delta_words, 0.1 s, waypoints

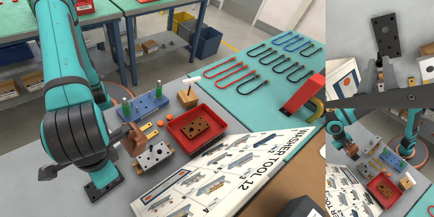R -122 470 147, 0 100 1, -63 0 77, 12. Camera 575, 5 77 63, 100 -6 0

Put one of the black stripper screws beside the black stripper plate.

R left 12 down 13 near 7 cw 3 close 12
